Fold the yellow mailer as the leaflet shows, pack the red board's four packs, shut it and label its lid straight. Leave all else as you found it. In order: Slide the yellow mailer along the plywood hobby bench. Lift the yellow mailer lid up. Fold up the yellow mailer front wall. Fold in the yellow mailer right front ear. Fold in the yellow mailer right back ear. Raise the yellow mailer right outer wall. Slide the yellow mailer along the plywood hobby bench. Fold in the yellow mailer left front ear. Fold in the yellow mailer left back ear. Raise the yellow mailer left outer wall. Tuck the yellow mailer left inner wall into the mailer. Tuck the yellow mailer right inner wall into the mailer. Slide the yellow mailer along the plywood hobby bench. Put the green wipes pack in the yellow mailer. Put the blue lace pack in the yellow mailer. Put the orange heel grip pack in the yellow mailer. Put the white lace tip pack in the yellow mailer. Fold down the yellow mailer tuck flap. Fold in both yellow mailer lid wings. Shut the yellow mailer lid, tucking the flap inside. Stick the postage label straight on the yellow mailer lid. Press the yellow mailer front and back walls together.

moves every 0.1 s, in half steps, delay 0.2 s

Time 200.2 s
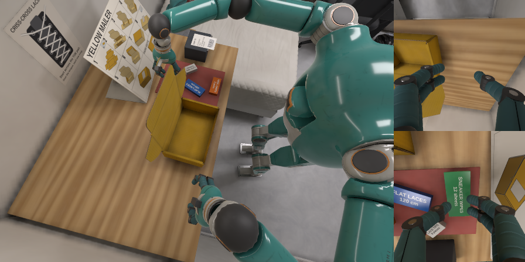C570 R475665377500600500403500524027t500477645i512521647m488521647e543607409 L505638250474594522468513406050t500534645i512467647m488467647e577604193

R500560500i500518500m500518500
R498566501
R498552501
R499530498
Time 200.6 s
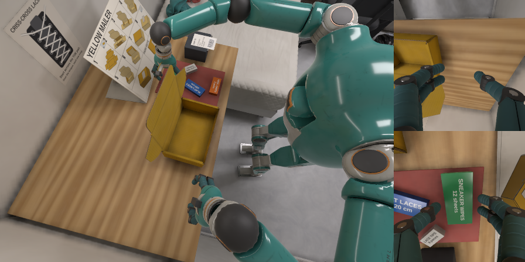C570 R476673377500600500403500525067t500457646i512541647m488541647e543611409 L505638250474594522468513406050t500534645i512467647m488467647e577604193

hold
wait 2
Rt500505500i500495500m500495500
hold
Rt500505500i500495500m500495500
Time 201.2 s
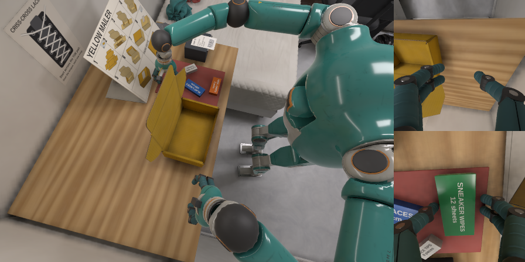C570 R475679376500600500403500525071t500456645i512543647m488544647e543615408 L505638250474594522468513406050t500534645i512467647m488467647e577604193

Rt500505500i500495500m500495500
Rt500505500i500495500m500495500
Rt500505500i500495500m500495500
Rt500499500i500495500m500495500
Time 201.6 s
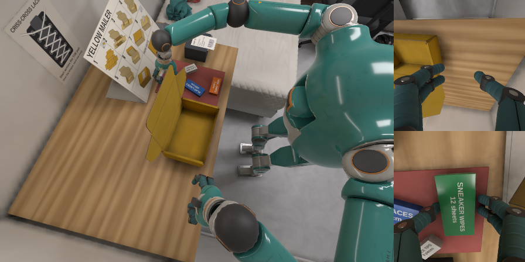C570 R475679377500600500403500525060t500461646i512538647m488538647e543615408 L505638250474594522468513406050t500534645i512467647m488467647e577604193

Ri500495500m500495500
Rt500503500i500499500m500499500
Rt500514498i500494499m500494499
R500494500t500522495i500489497m500489497
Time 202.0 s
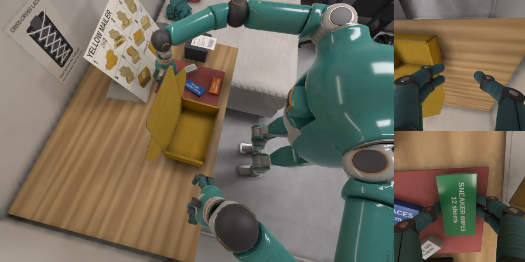C570 R475679377500600500403500525054t500462646i512533647m488533647e543615408 L505638250474594522468513406050t500534645i512467647m488467647e577604193

R500474500t500524493i500484496m500484496
R500450500t500522494i500483496m500483496e499468506
R500428500t500522494i500481496m500481496
R500430500
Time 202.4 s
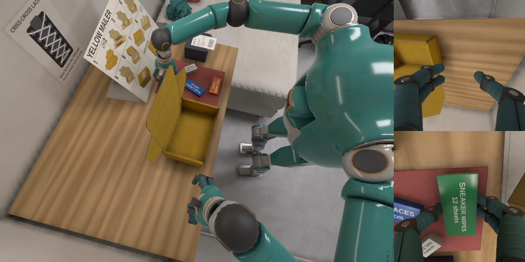C570 R475676377500600500403500525049t500467645i512533647m488533646e543614408 L505638250474594522468513406050t500534645i512467647m488467647e577604193

R502460499
hold
hold
hold
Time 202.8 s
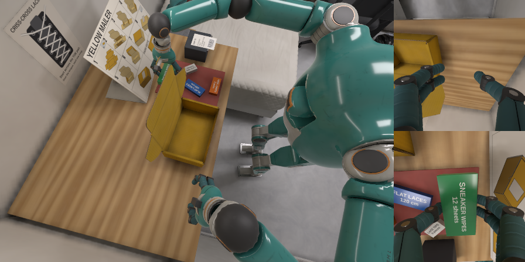C570 R475664377499600500403499525048t500467645i512532647m488532647e543607409 L505638250474594522468513406050t500534645i512467647m488467647e577604193

R524494516500486500500
R550486530500474500500
R560484540500470500500
R561484537499468498500
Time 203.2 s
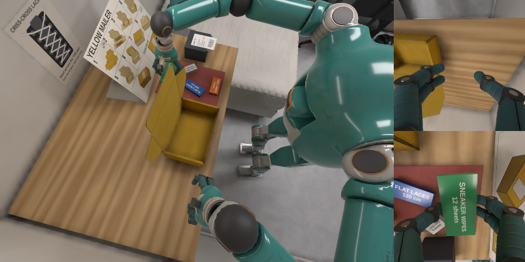C570 R479663379500600501402500518048t500467645i512532647m488532647e544607412 L505638250474594522468513406050t500534645i512467647m488467647e577604193

R557486528499468498500
R554484518499468498500 L499500498
R549486507499470498500e528484537
R545488496500470500500
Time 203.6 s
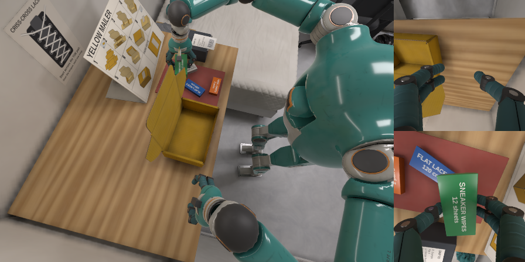C570 R492660386499600500400499494048t500467645i512532647m488532647e552605428 L505638250474594522468513406050t500534645i512467647m488467647e577604193

R540490482500468500500
R537492472501468497500
R535490466501470497500
R535488462500470500500
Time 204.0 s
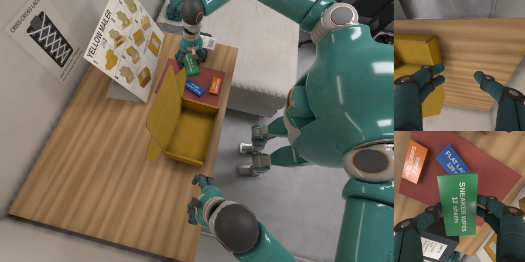C570 R502657383499600500404499470048t500467645i512532647m488532647e557603434 L505638250474594522468513406050t500534645i512467647m488467647e577604193

R534488460500468500500
R533488458499468498500
R531490455499468498500
R527490453500468500500
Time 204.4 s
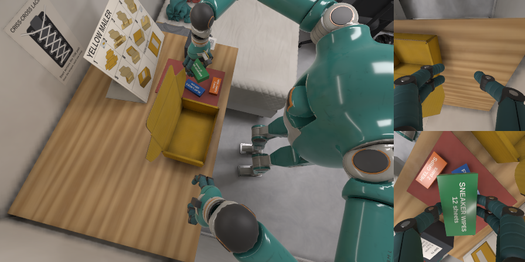C570 R509655375499600500414500448048t500467645i512532647m488532647e556602434 L505638250474594522468513406050t500534645i512467647m488467647e577604193

R520492445500470500500
R513496433500470500500
R501498419500470500500
R488498409500472500500e458498422
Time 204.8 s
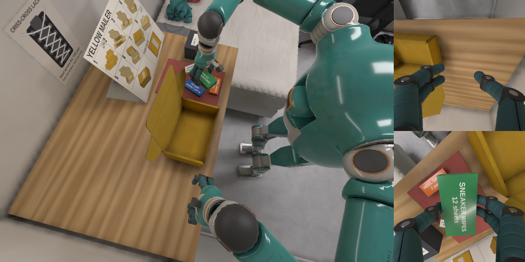C570 R515653363500600500429500430048t500467645i512532647m488532647e553602429 L505638250474594522468513406050t500534645i512467647m488467647e577604193

R478500401499474498500e459496412
R471500398500476500500
R470504396500478500500
R470502396498478501500
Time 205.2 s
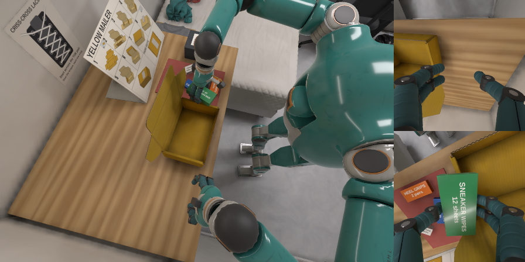C570 R511653343501600500445500416048t500467645i512532647m488532647e544602413 L505638250474594522468513406050t500534645i512467647m488467647e577604193

R470506396498478501500
R470506396499478503500
R471512400499478503500
R473522411498480501500
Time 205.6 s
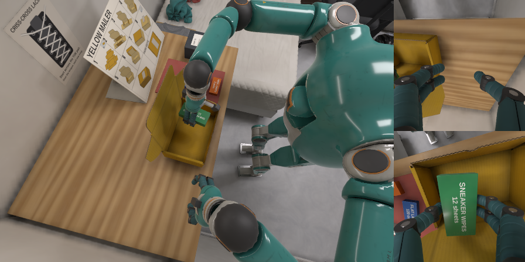C570 R505654320501600500460500408048t500467645i512532647m488532647e539603389 L505638250474594522468513406050t500534645i512467647m488467647e577604193

R480548442498488501500
R490574473499494503500e506530468
R496586493
R499580498
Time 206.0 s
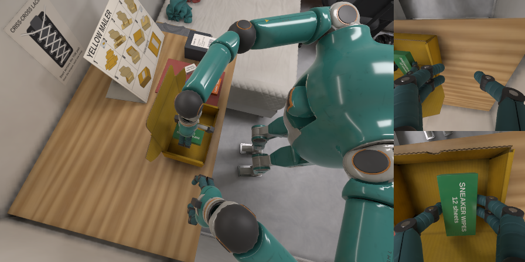C570 R500662304501600500472500404048t500467645i512532647m488532647e540605367 L505638250474594522468513406050t500534645i512467647m488467647e577604193

R502566499
R502546499t500517496i500486497m500486497
R501522502t500506499i500495499m500495499
Rt500499500i500501500m500501500
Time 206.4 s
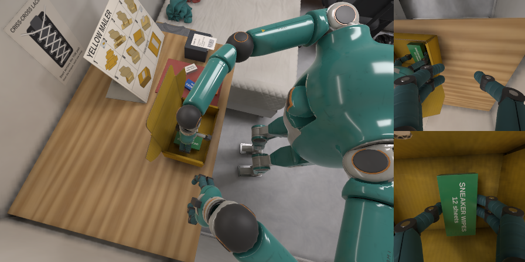C570 R500678303500600500472500404048t500467645i512532647m488532647e541614365 L505638250474594522468513406050t500534645i512467647m488467647e577604193

Rt500498500i500502500m500502500
Rt500498500i500503500m500503500
Rt500497500i500504500m500504500
Rt500491500i500509500m500509500
